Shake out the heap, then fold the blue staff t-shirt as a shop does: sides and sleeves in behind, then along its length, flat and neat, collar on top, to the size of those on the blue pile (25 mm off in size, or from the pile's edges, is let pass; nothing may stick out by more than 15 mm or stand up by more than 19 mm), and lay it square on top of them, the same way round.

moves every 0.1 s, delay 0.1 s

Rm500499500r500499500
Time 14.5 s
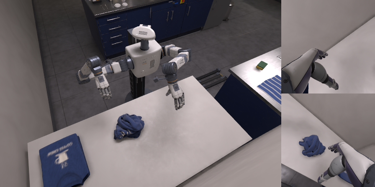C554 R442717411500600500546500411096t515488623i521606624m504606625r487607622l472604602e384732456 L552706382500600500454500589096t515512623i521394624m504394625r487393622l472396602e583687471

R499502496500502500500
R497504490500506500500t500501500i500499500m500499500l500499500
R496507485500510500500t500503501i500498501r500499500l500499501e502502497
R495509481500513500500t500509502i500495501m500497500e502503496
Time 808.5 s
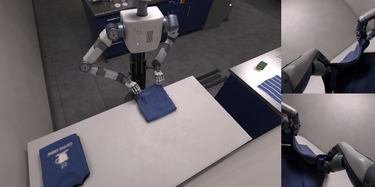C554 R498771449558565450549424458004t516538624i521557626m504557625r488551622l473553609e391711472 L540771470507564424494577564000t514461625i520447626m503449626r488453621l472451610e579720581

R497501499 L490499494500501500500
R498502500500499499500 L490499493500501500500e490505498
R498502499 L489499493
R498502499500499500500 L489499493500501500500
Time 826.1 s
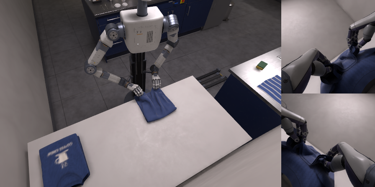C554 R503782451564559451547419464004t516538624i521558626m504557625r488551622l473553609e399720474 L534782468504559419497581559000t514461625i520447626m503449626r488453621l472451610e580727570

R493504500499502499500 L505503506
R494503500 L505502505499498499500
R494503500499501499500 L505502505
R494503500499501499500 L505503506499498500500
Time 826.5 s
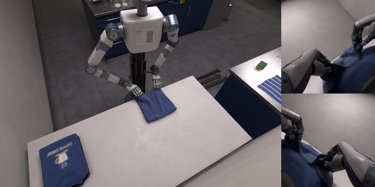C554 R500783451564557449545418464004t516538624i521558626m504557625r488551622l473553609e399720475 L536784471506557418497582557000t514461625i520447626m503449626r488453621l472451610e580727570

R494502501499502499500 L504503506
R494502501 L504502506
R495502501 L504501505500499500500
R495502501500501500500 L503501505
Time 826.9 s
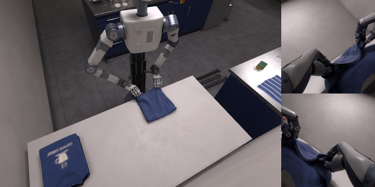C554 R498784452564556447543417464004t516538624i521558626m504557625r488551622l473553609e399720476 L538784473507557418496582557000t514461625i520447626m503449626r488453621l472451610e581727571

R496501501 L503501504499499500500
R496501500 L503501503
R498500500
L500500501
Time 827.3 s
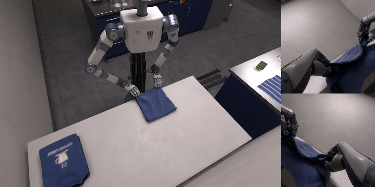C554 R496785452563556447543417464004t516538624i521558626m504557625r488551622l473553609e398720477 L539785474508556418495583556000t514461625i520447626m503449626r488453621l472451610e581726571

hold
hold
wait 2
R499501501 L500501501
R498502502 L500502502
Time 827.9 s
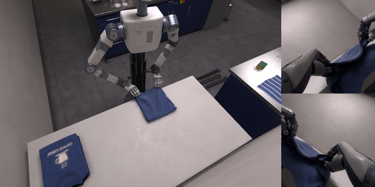C554 R496785452563556447543417464004t516538624i521558626m504557625r488551622l473553609e398720477 L539785475508556418495583556000t514461625i520447626m503449626r488453621l472451610e581726572

R498503503500501500500 L499503503
R498503503 L499503503500499500500
R497503503 L499503503
R497503502 L499503503
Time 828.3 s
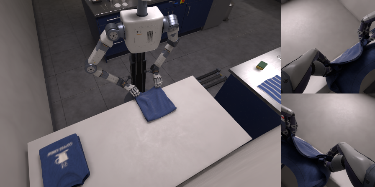C554 R495786453563556446542417463004t516538624i521558626m504557625r488551622l473553609e398721477 L539786476508556418495583556000t514461625i520447626m503449626r488453621l472451610e581726571

R497503502 L499503503
R498503502 L499502503
hold
hold
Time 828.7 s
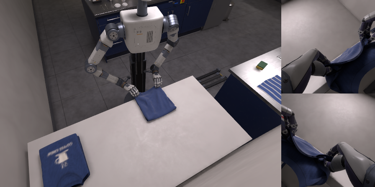C554 R494787454563556446542417463004t516538624i521558626m504557625r488551622l473553609e398721478 L539787477508556418495583556000t514461625i520447626m503449626r488453621l472451610e580727572

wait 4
R500499500t501511497i500491497r500500499 L500499500t502483494i500511496m501505498r500499500l500499500
R501497499t500504499i500496498m500499499r500504500l499504500 L500498499t501491497i501505498m501500499r499495501l500495500
R501497499t499498500i500500499m500502500r500508500l500505500 L500498499t501502499i501494500m501494499r500492500l500490500
R501497499t499494501i500504500m500505500r500508499l500510500 L500497499t500502499i500497499m501495499r500492500l500492500
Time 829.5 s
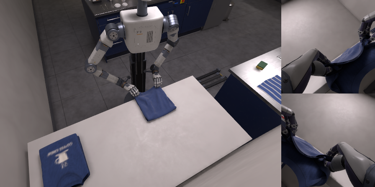C554 R494786454563556446542417464005t516537624i521558626m504557625r488553622l472555609e398721478 L539786477508556418495583556000t515461625i521446626m504447626r487450622l472448609e580726572

R501497499t499493501i500505500m500505500r500508500l500506500 L501497499t500509499i499490499m500490499r500492499l500491500e498498503
R501497499t500492500i499506500m500505500r500507500l500507500 L501497498t500506499i499495499m500495500r500493500
R501497499t500496500l500505500 L500498498t500507500i500493500m500493500r500491501l500493500
R501498499t500496500i500504500m500504500r500505500l500506500 L500498498t500506500i500495500m500495500r500492501l501493500
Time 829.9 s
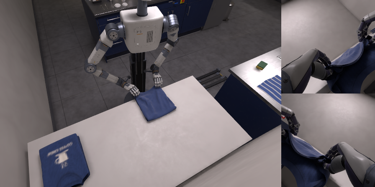C554 R495785453563556446542417463020t515529625i521564626m504563625r488564621l472564609e398720478 L539785476508556418495583556014t515468624i521438625m504438625r488440621l472438609e580726573

R501498499l500504500 L500497499i500495500m500495500r500494500l501494500
R501497499t500496500i500504500m500505500r500505500l500505500 L500497499t500505500i500495500m500495500r500495500l500494500
R501497499 L500498499t500504500r500496500
R501498499t500496500i500504500m500504500r500504500l500504500 L500498499t500506500i500495500m500495500r500495500l500495500
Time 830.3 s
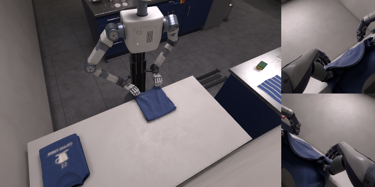C554 R495784453563556446542417463028t515525625i521568626m504568625r488569622l472571609e398720477 L539784475508556418495583556027t515474624i521432625m504432625r488431622l472429609e580726573

R501498499t500496500i500504500m500504500r500504500l500504500 L500498498
R501498499t500496500i500504500m500504500r500504500l500505500 L500498498t500505500i500495500m500495500r500495500l500495500
R501498499t500496500i500504500m500504500r500504500 L500498499
R500498500t500496500i500504500m500504500r500504500l500504500 L500498500t500505500i500495500m500495500r500495500l500495500
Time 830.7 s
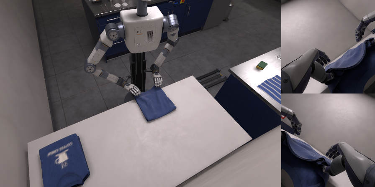C554 R496784452563556446542417463038t515521625i521573626m504573625r488574622l472576609e397719477 L539783475508556418495583556039t515480624i521426625m504426625r487426622l472424610e580726573

R500498502t501496500i500504500m500504500r500504500l500504500 L499498502
R499499503t501495500i500504500m500504500r500504500l500504500 L499498503t500505500i500495500m500495500r500495500l500495500
R498499504t500496500i500504500m500504500r500504500l500504500 L498499504
R497499504t500495500i500504500m500504500r500504500l500504500 L498499504t500505500i500495500m500495500r500495500l500495500
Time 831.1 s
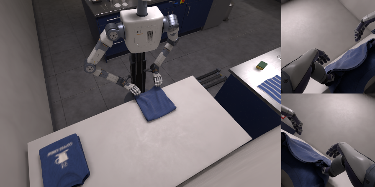C554 R495783453563556446542417464048t515515625i521578626m504578625r488579622l472581610e397719477 L538783476508556418495583556049t515485624i521421625m504421625r487420622l472418610e580725573

R497499504t500496500i500504500m500504500r500504500l500504500 L498499505i500497500r500497500
R497499504t500495500i500505500m500504500r500504500l500504500 L498499505t500505500i500496500m500495500r500495500l500496500
R497499505m500504500r500504500l501503500 L499499505i500497500r500497500
R497499505t500495500i500505500m500505500r500505500l501503500 L499499505t501505500i500495500m500496500r500495500l500497499
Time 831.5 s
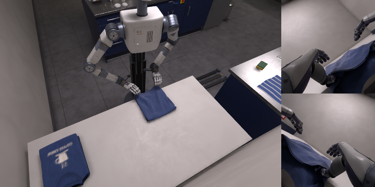C554 R494782455563556446542417464059t515510625i521584626m504584625r488584622l472587610e396719478 L538782477508556418495583556060t514490624i521416625m504415625r487415622l472413610e580725574

R497499504 L499499505r500497500l501497499
R498499504t500495500i500505500m500505500r500505500l500504499 L498499504t500505500i500495500m500496500r500496500l500496499
R498498504 L498499504m500496500r500497500l500497499
R497498505t500495500i500505500m500505500r500505500l500505498 L498498505t500505500i500496500m500495500r500496500l500497499
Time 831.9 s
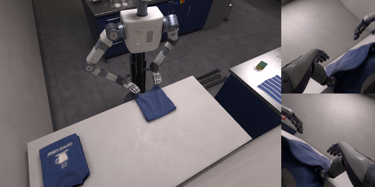C554 R493782457563556446542417463070t515505625i521589626m504589625r487590622l473591609e395718479 L537782479508556418495583556070t515495624i521410625m504411625r487410622l472408608e580724575

R497498505 L498498505i500497500r500496500l500497499
R497499505t500495500i500505500m500505500r500505500l500505498 L498498506t500505500i500496500m500496500r500495500l500495498
R496499504 L498499506i500496500m500496500l500496498
R496499505t500495500i500504500m500505500r500505500l500504498 L498499506t500504500i500495500m500495500r500496500l500496498
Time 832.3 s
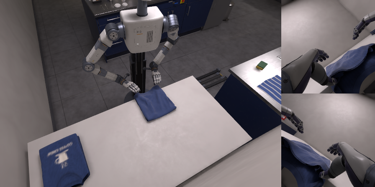C554 R492781458563556446542417464081t515499625i521595626m504595625r487595622l473596606e394717479 L536781482508556418495583556080t515501624i521406625m504406625r487405622l472405607e580723576

R496498505 L498498505t500503500r500496500
R497498506t500495500i500504500m501505500r500505500l500503498 L498498506t500505500i500496500m500495500r500495500l499494497
R496498506r500503500l499504498 L498498506i500497500
R497499505m500502500 L498498506
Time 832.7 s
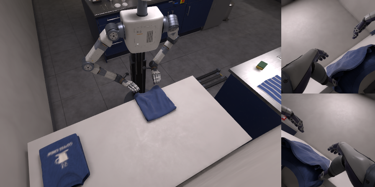C554 R490781460563556446542417463092t515493625i521600626m504600626r487601622l473597606e393716480 L535781484508556418495583556092t515506624i521400625m504400625r487400622l473403606e580722577

R498499503 L499499504
hold
hold
L500500500
hold
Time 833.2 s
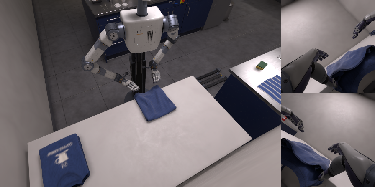C554 R489780462563556446542417464094t515492624i521601626m504601625r487601622l472599605e393716480 L535780485508556418495583556094t515508624i521399625m504399625r487399622l472402605e580722578

R497502501499500500500t500498500i500502500m500502500r500502500l500503498 L500502502499500500500t500501500i500498500m500498500r500498500l500496498
R492505502498500498500 L501507506497500500500
R489508503497500497500t500498499i500502499m500503500r500503500l499504498 L502511509495500500500t500503499i500498499m500497500r500497500l500496498
R489510503496500496500 L503512509495500500500
R491510502496500496500t500498500i500505499m500503500r500503500l499505497 L502511507495500500500t500503499i500497499m500497500r500497500l500498499
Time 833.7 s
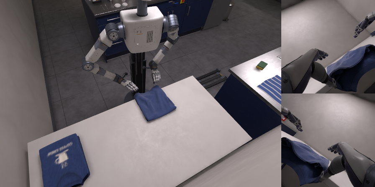C554 R487782462564553445540415466096t515490624i521601626m504603626r487604622l473600605e393717481 L535782487508553416495585553096t515509624i521397625m504397625r487396622l472398603e580723577

R493509502497499497500t500498500 L502511505495500499500
R496510501497500497500l500502499 L501512503495500499500
R499512500497500497500 L501514500496500500500
R500513499498500497500 L500514499496500500500
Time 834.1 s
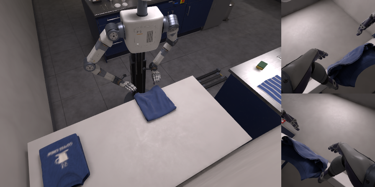C554 R484785463567547443536412470096t515488623i521605624m504606626r487607622l472602603e396720482 L536787489509547412496588546096t515512623i521394624m504394625r487393622l472396602e578726573

R501514498498500497500 L501515497497500500500e488509489
R502514498498500497500 L500515496497500500500e488510488
R503513497498500498500 L501514494497500500500e492511484
R504511496498500498500 L501512494496500499500e495510482
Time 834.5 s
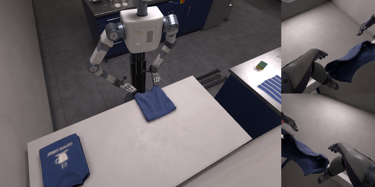C554 R484791462569542441532409473096t515488623i521606624m504606626r487607622l472604602e402725483 L536793488509542410496591542096t515512623i521394624m504394625r487393622l472396602e573730568

R504508495497500498500 L501509493496500499500e496509483
R504505495498500498500 L501505493e498506487
R504502495 L502503493
R505501494 L502502492500500500500
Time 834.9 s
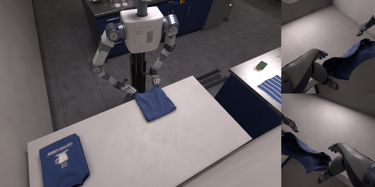C554 R486794461571538440529407476096t515488623i521606624m504606626r487607622l472604602e407728484 L537796486509537408496593537096t515512623i521394624m504394625r487393622l472396602e572734562

R506502493 L502502491
R507501493 L502501490
R507501492 L502500490
R507500491 L502500490
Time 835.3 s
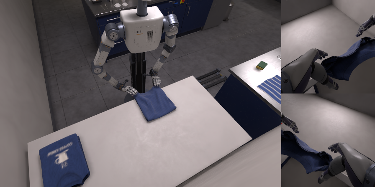C554 R488795458571538440529407476096t515488623i521606624m504606626r487607622l472604602e409729483 L538797482509537408496593537096t515512623i521394624m504394625r487393622l472396602e572735559

R507501491 L502500489
R508501491 L503501489
R508500490 L503500488
R509500490 L503500488
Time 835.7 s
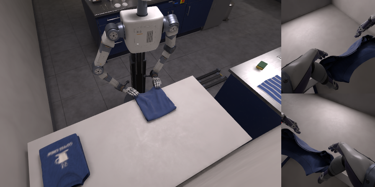C554 R491795454571538440529407476096t515488623i521606624m504606626r487607622l472604602e411730481 L539797478509537408496593537096t515512623i521394624m504394625r487393622l472396602e573735557

R509500489 L503500487
R507500491 L502500490
R503500495 L501500495
L500500499
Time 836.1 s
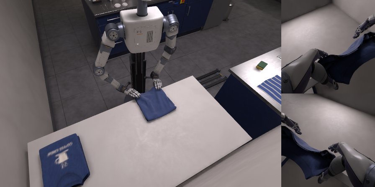C554 R495795450571538440529407476096t515488623i521606624m504606626r487607622l472604602e413730479 L540797473509537408496593537096t515512623i521394624m504394625r487393622l472396602e573736555

hold
hold
hold
hold
hold
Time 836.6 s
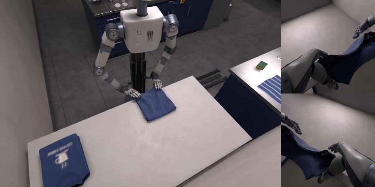C554 R495795450571538440529407476096t515488623i521606624m504606626r487607622l472604602e413730479 L540797473509537408496593537096t515512623i521394624m504394625r487393622l472396602e573736555

R500498501t500502501i500498501m500498500r500498500l500499501 L500498501t501498501i500502501m500502500r500502500l500501501
R500497502t500504501i500496501m500496499r500496500l500497502 L499496502t500496501i500504501m500504500r500504500l500503502
R499496502t500506502i500493502m500499500r500492500l500494503 L499495502t500491502i500502500m500502500r500506500l500504502
R499496502t500504501i500496501m500496500r500497500l500498501 L499496502t500496501i500504500m500505500r500503500l500502501
R499496502t500505501m500498500r500495500l501496502 L499496502t500495501i500503501m500502500r500506500l500504502
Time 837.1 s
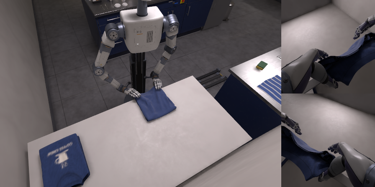C554 R495794451571538440529407476095t515492624i521601625m504603625r487602622l472601604e412730479 L539796473509537408496593537095t515507624i521398625m504397625r487398622l472399604e574736556

R500496502t500508502i500497501m500497501 L499496502t500498500i500504501m500505501r500503500l500500501
R500496502t500499500i500501500m500499500r500496500 L499496502t500497500m500501500r500505500l500504502
R499496501t500503500i500498500m500498500l500498501 L499495501t500494501i500505500m500502500
R499497501t500499499i500498499m500497500 L499496501t500501500i500499500m501500500r500503500l500503501
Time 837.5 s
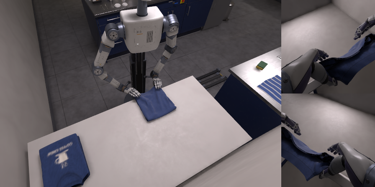C554 R495792451571538440529407476087t515498626i521599626m504600626r487597622l473597606e410729479 L539794474509537408496593537086t515503625i521402626m504401626r487403622l472402606e575735557

R499497501t500500499m500495500r500497500l500498501 L499496501t500496500i500501500m500502500r500502500
R500497502t500501499i500498499 L499496501t500499499i500503499m500505500
R500497502500501499500i500496500m500496500r500496500l500497501 L499496501i500503499r500503500l499500500
R500497501t500504500i500495500m500495500 L499496501t500498500i500503500m500505500l499499500
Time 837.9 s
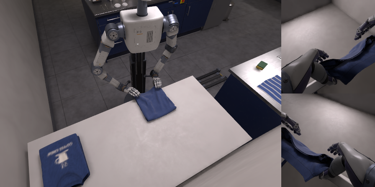C554 R494791452570538440529407476083t515498625i521596625m504596625r487594622l472595607e409728479 L539792475509537408496593537080t515499625i521405626m504403625r487406622l473408608e576734559

R500497501t500504500i500495500m500495500r500496500l500497501 L499496501t500497500m500501500r500505500l500501500
R500497501t500504500m500496500 L499496501t500492501i500505501m500502500l500501500
R500497501t500504500i500496500m500496500r500497500l500497501 L499497501t500496500i500504500m500505500r500503500
R500497501t500504500r500498500 L499497501
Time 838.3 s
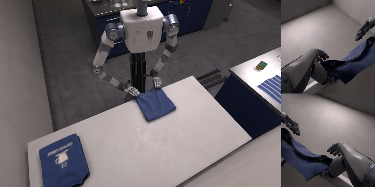C554 R494790452570537439528407475072t515502625i521590625m504590626r487590622l472592608e408728480 L538791475509537408496593537073t515496625i521409626m504407625r487411622l473410609e576734560

R500497501m500499500r500494500l500495501 L499496501t500499499i500502499m500505500r500503500l500502501
R500497501t500504500i500497500m500497500r500497500l500498500 L499496501t500498500i500504500m500504500
R500497501m500499500r500495500l500495500 L499497500t500497500i500501500m500501500r500505500l500505500
R499498501t500508500i500495500m500497500r500496500l500496500 L499497500t500492500i500504500m500503500r500505500l500506500
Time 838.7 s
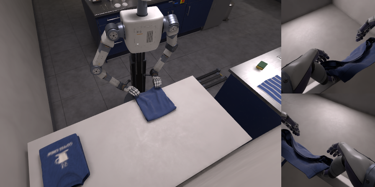C554 R494789453570537439528407476065t515506625i521586625m504587626r487585622l472587609e407727479 L538789475509537408496593537065t515493624i521413625m504414625r487414622l472411609e577733561

R499498501t500504500m500495500r500498500l500498500 L499497500t500496500i500505500m500504500r500503500l500503499e498499504
R500497501t500501500i500499500m500499500r500497500l500497500 L500496501t500501500i500501500m500501500r500503500l500502500
R501497501t500505500i500496500m500498500r500496500l500496500 L500496500t500496500i500503500m500502500r500504500l500503500
R501497500t500502500i500499500r500496500l500496500 L500497500t500497500i500503500m500503500r500501500l500501500
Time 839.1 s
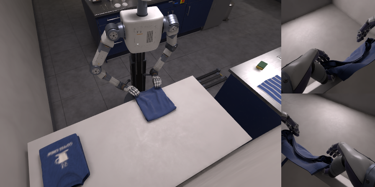C554 R494788453570537439528407476056t515512625i521582625m504583626r487581622l472583609e406727479 L538788475509537408496593537056t515489625i521418625m504417625r487419622l473417609e577733562

Rt500506500i500496500m500497500r500497500 L500497500t500496500i500503500m500502500r500503500l500502500
R500497499t500501500i500499500m500499500r500497500l500498500 L500497500i500503500m500504500r500501500l500501500
R500497499t500505500i500496500m500498500l500498500 L500497500t500496500m500501500r500504500l500504500
R501497499t500501500m500495500r500500499l501500500 L501497499t500497500i500503500m500504500r500501500l500501500
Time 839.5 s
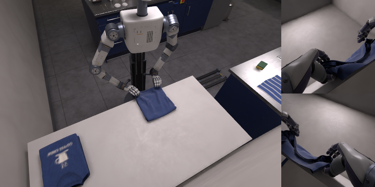C554 R494787453570537439528407475049t515516625i521579625m504581626r488577622l472579609e406726479 L538787475509537408496593537050t515485625i521421625m504420625r487422622l473420609e577732563

R501497499t500504500m500498500r500498500l500498500 L501497499t500496500i500503500m500501500r500504500l500504500
Rt500500499m500497500r500501500l500501500 Lt499499500i500502500m500503500r500500499l500499500
Rt500499500 Lr500499500l500499500
Rt500499500 Lr500498500
